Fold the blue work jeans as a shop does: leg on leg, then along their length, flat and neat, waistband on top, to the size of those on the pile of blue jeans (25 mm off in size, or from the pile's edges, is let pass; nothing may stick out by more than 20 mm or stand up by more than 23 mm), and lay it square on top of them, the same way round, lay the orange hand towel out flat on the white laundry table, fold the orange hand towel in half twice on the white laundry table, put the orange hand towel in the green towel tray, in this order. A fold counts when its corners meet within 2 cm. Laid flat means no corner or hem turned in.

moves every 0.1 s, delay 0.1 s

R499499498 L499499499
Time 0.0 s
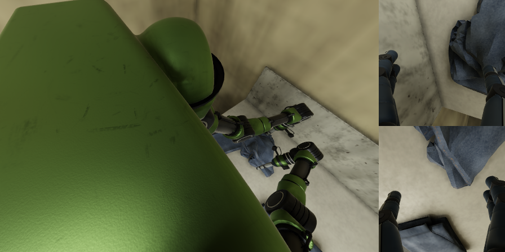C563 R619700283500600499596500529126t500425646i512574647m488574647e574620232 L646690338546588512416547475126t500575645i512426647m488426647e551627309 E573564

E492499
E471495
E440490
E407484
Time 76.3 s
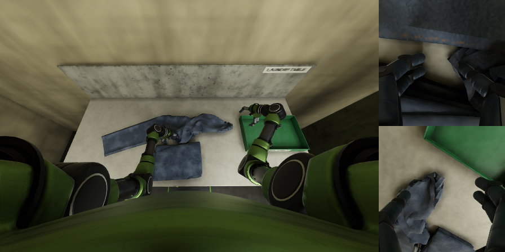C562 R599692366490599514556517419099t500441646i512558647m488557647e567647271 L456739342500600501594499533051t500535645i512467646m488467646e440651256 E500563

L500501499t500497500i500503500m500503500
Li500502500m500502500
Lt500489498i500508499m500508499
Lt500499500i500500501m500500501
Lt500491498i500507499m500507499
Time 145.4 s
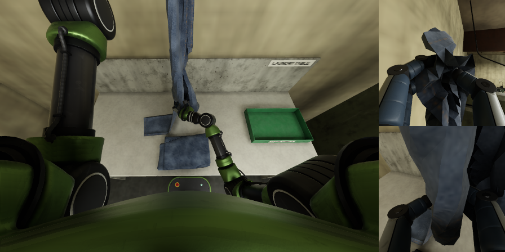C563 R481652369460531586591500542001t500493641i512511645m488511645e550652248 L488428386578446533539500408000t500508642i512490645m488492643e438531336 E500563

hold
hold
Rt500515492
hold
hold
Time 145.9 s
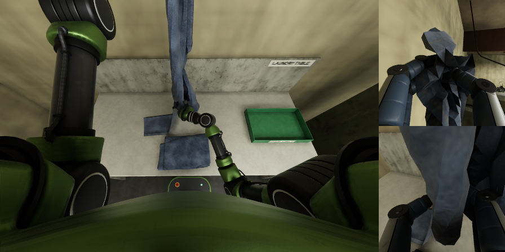C563 R481652369460531586591500542001t500493641i512511645m488511645e550652248 L488428386578446533539500408000t500508642i512490645m488492643e438531337 E500563

hold
hold
hold
hold
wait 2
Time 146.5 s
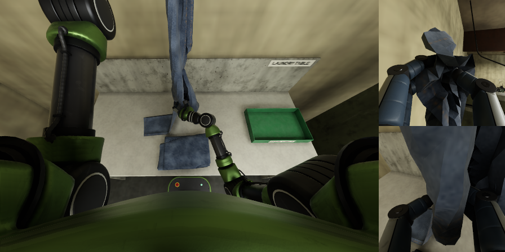C563 R481652369460531586591500542001t500493641i512511645m488511645e550652248 L488428386578446533539500408000t500508642i512490645m488492643e438531337 E500563

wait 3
R502497499501501498500 L499503502499499500500
R503494499502501497500 L497509508498499501500
R504490500503501495500 L492518516496497501500
R505487501504501493500 L488526521494496502500
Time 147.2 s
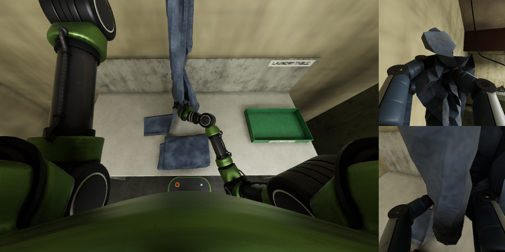C563 R481652369461531587591498541000t500493641i512511645m488511645e550652248 L487429388578447534540500408000t500508642i512490645m488492643e438531337 E500563

R506483503505501491500 L483537525491495502500
R507480503506501489500 L478545527489494503500
R508478504507501489500 L474552526488493503500
R508477503507501488500 L471554523488493503500
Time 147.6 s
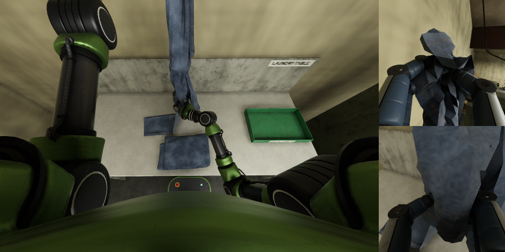C563 R483647370465530589591488540000t500493641i512511645m488511645e549652250 L482440396577452542545493411000t500508642i512490645m488492644e434540339 E500563

R509477503508501488500 L470556519488493503500
R509477502508501488500 L469556516488494503500
R509477502507501488500 L469556513488494503500
R508477502507501488500 L469556510488494503500
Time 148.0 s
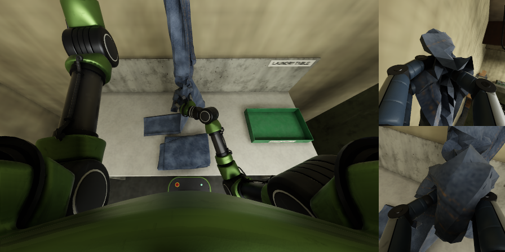C563 R486641371470527591589473538000t500494641i512511645m488511645e548652251 L473459404575462554552483416000t500508642i512490645m488492644e428555339 E500563

R508478503507501488500 L469557507488494503500
R508479503507501489500 L467558506488494503500
R509479503507501489500 L467558503488494503500
R509479502507501489500 L466558502488494503500
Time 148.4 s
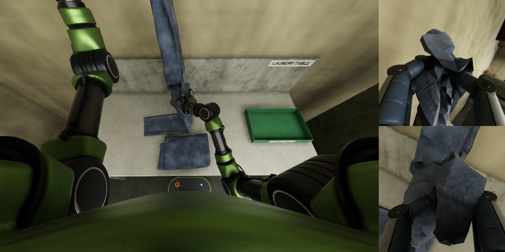C563 R488634372474524593584458534000t500494641i512511645m488511645e547651254 L462479408572472564558474423000t500508642i512490645m488492644e421570338 E500563

R509479502507501489500 L468558500488495503500
R509480502507501489500 L468558499489495502500
R509480503507501489500 L468559498489495502500
R509480503507501489500 L467559498489495502500
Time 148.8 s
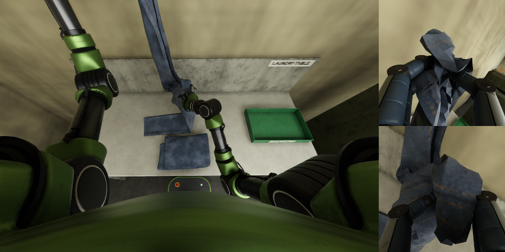C563 R491628374478520595578446530000t500494641i512511645m488511645e546651257 L450499410568483572564466431000t500508642i512490645m488492644e415583333 E500563

R508479503506501489500 L466559497488495502500
R508479503506501489500 L467559496488495502500
R508479503507501490500 L468560494488495502500
R509480503507501490500 L469560493489495502500
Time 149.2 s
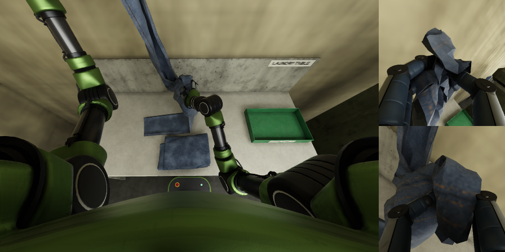C563 R494621375481517597571434526000t500494641i512511645m488510645e545650260 L439519409564494577569459440000t500507642i512490645m488492644e410596327 E500563

R509481503507501490500 L470560493488495502500
R509480503507501489500 L471561493488495502500
R509480503507501489500 L472561493488496502500
R509480503507501489500 L473562493489496501500
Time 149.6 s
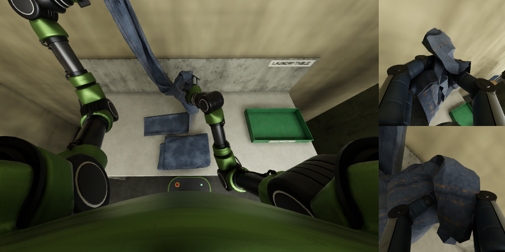C563 R496616377483512598563425520000t500494641i512511645m488510645e544650264 L428539408559506580573453450000t500507642i512490645m488491644e407607319 E500563

R509481502506501489500 L474561493488496501500
R509480502506501490500 L475562493488496501500
R509480502506501490500i500484493 L475561493488496501500
R509480502507501490500 L475562493488496501500
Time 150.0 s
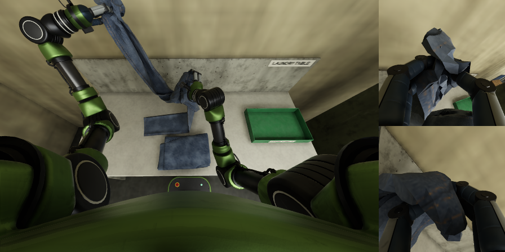C563 R499610378485507599553416514000t500494641i512510645m488511645e542649267 L419560407555517582575448460000t500507642i512490645m488491644e406616311 E500563

R509480503507501489500 L476563494488495501500
R509479503507501489500m500485493 L478563494487495501500
R510479504507502489500 L480563495487496501500
R510480504507502489500 L481563495487496501500
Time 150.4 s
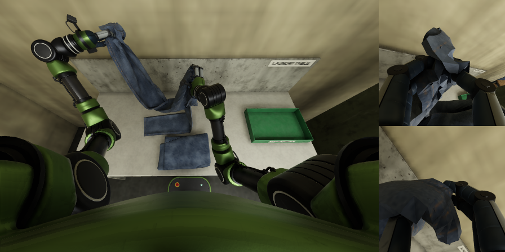C563 R501603380486501599542410507000t500494641i512510645m488511645e541648270 L410582405551529581578444471000t500507642i512490645m488491644e406623304 E500563

R509480504507501489500 L482564495487496501500
R509479503507501489500 L483564494487496501500m500514494
R510479502507501489500 L485565494487496500500
R510478501507501489500 L487566494487496500500
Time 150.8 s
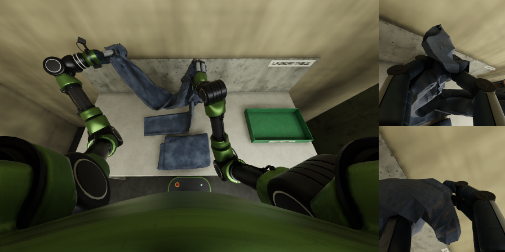C563 R504597382487496599531405500000t500494641i512510645m488511645e540647273 L404603404547541578579442483000t500507641i512490645m488491644e406628298 E500563

R510478502507501489500 L488566494487496500500
R511478502507501489500 L488567493487496500500
R512478503507501489500 L490567492487496500500
R512478503507501488500 L493568491486496500500
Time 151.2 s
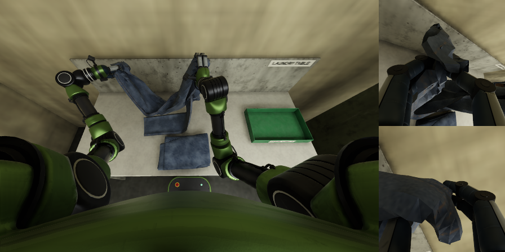C563 R507591383487490599518402492000t500494641i512510645m488510645e539646276 L399626402544552574580440495000t500507641i512490645m488491645e408632294 E500563

R511477504507501488500 L495567491486496500500
R511477503508502488500 L497566491485496499500
R511475503508501488500 L498566490485496499500
R511475503508501488500 L500566488485496499500
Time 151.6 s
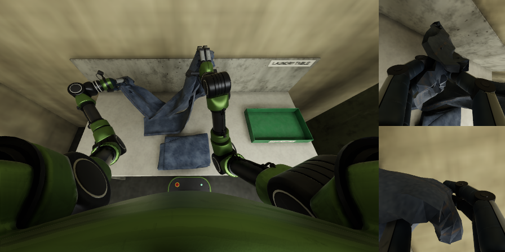C563 R510584384486484598504401485000t500494641i512509645m488510645e538644280 L396649400541562566579439508000t500507641i512490645m488491645e409634291 E500563

R511475504508501487500 L502566486485496499500
R510475504508501487500 L504565485485496499500
R511476504508502487500 L505565482485496498500
R511476504508502487500 L506564479485496498500
